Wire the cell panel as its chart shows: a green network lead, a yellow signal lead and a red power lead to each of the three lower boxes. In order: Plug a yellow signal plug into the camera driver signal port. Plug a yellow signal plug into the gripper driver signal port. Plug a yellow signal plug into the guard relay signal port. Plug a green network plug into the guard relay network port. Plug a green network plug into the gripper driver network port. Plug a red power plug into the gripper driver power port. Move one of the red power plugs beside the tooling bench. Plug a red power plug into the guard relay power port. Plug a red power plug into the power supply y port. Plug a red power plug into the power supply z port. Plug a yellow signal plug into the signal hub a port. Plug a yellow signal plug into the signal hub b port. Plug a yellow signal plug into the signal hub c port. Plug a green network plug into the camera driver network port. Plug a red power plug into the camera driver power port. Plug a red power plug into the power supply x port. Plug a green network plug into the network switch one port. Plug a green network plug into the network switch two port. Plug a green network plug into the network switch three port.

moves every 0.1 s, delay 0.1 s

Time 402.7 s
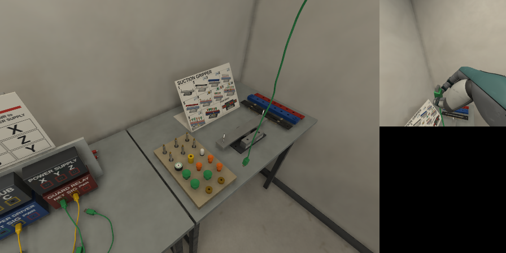C541 R556502341455547576576474560003t516534624i517559625m507545562e553535209 E560541

R500500500 B461500508
B457500507
B454499508
B450499507
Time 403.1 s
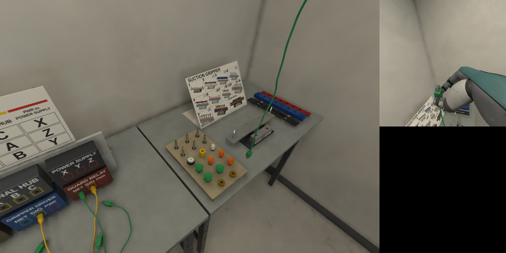C541 R556502341455547576576474560003t516534624i517559625m507545562e553535209 E560541

B447499506
B444499504
B440499504
B437499503
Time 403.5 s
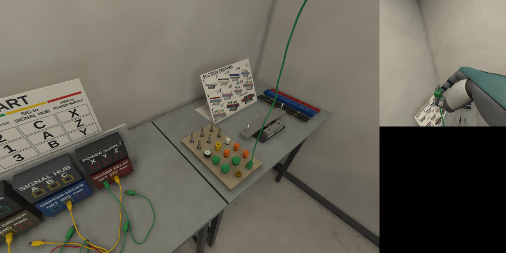C541 R556502341455547576576474560003t516534624i517559625m507545562e554535210 E560541

Rt501517494 B434498503
B432498502
B430499499
B429499497
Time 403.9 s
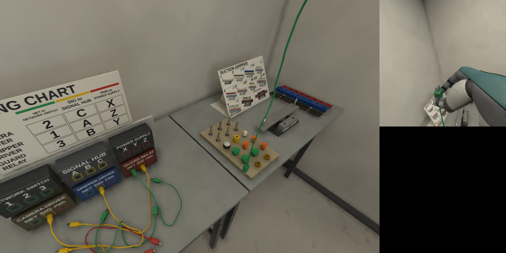C541 R556502341455547576576474560003t516534624i517559625m507545562e555535210 E560541

B427499499
B425499499
B423499498
B422499498
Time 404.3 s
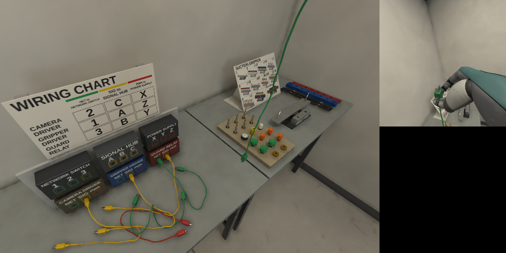C541 R556502341455547576576474560003t516534624i517559625m507545562e555535210 E560541

B421499498
B421500497
B421500497
B421500498
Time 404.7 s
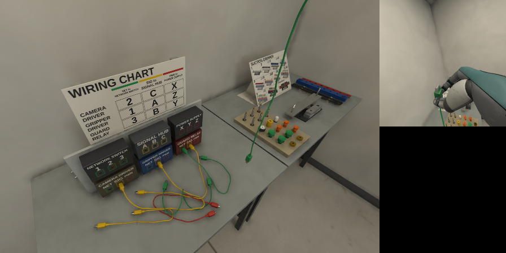C541 R556502341455547576576474560003t516534624i517559625m507545562e555535210 E560541

B422500500
B423500499
B423500499
B424500499
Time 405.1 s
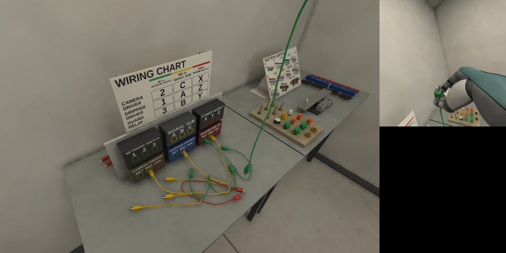C541 R556502341455547576576474560003t516534624i517559625m507545562e555535210 E560541

B425500500
B427500500
B429500500
B431500499
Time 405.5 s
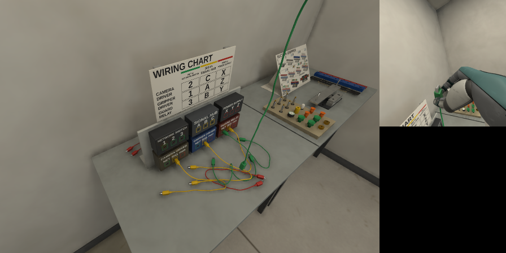C541 R556502341455547576576474560003t516534624i517559625m507545562e555535210 E560541

B433500499
B436500499
B439500500
B442500500
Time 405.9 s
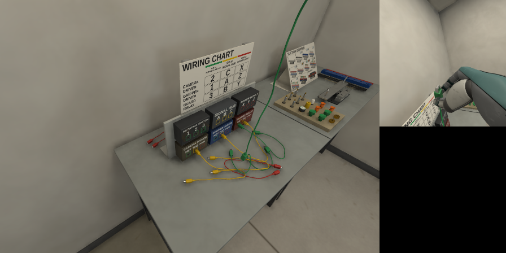C540 R556502341455547576576474560003t516534624i517559625m507545562e554535210 E560541

B445500500
B448500500
B452500500
B456500500
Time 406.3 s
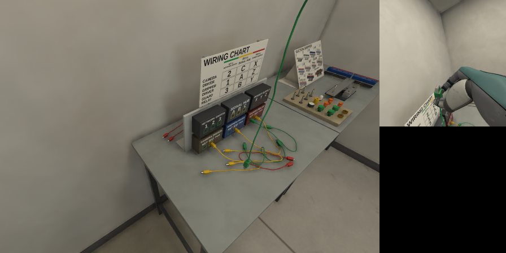C541 R556502341455547576576474560003t516534624i517559625m507545562e554535210 E560541

B460500500
B463500499
B468500499
B472500500
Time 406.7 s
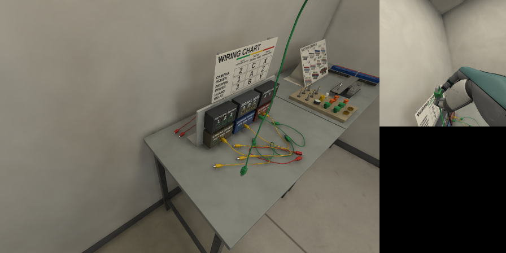C541 R556502341455547576576474560003t516534624i517559625m507545562e553535209 E560541

B476500500
B480500500
B485500500
B490500500
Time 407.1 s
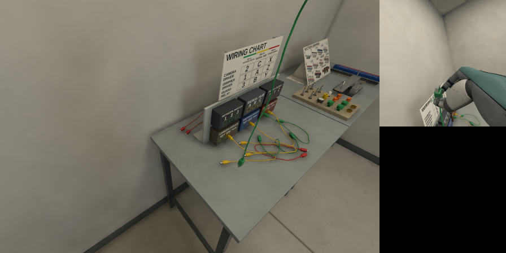C540 R556502341456547576576474560003t516534624i517559625m507545562e552535209 E560541

B495500501
hold
hold
hold
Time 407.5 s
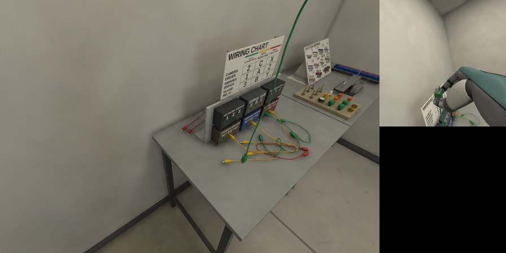C541 R556502341455547576576474560003t516534624i517559625m507545562e551535208 E560541

hold
hold
hold
hold
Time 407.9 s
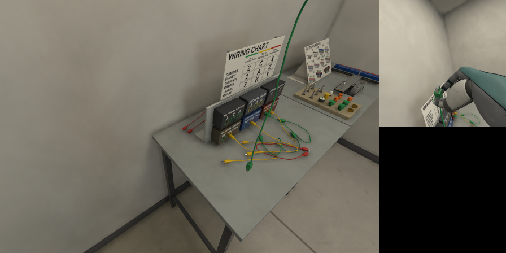C541 R556502341455547576576474560003t516534624i517559625m507545562e551535208 E560541

hold
hold
hold
hold
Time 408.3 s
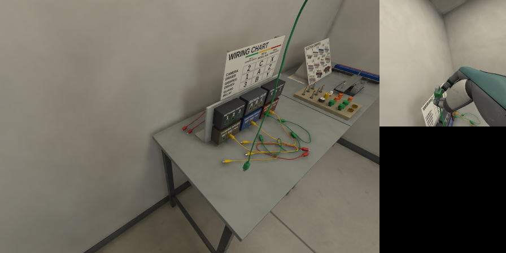C541 R556502341455547576576474560003t516534624i517559625m507545562e551535208 E560541

hold
hold
hold
hold
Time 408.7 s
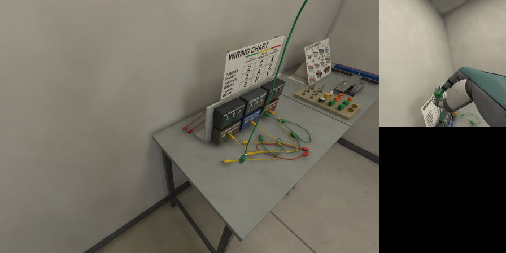C541 R556502341455547576576474560003t516534624i517559625m507545562e551535208 E560541

hold
hold
Rt501517494i502486495
hold
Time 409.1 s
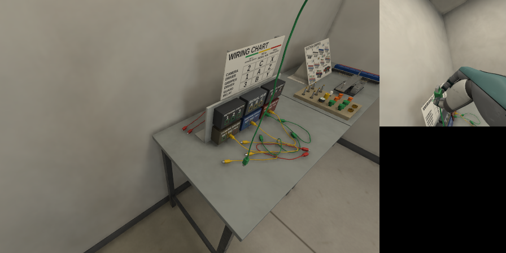C541 R556502341455547576576474560003t516534624i517559625m507545562e551535208 E560541

hold
hold
hold
hold
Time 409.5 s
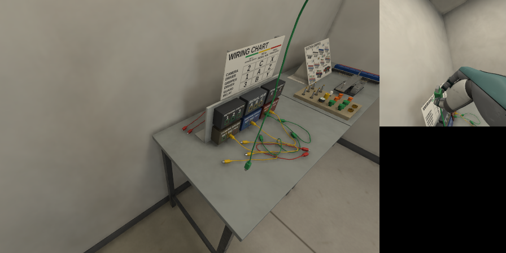C541 R556502341455547576576474560003t515535624i517559625m507545562e551535208 E560541

hold
hold
hold
hold
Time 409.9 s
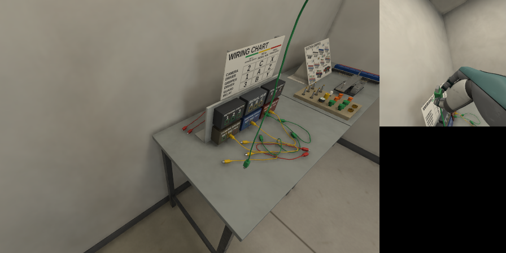C541 R556502341455547576576474560003t515535624i517559625m507545562e551535208 E560541

hold
hold
hold
R498501503
R495502508500499500500
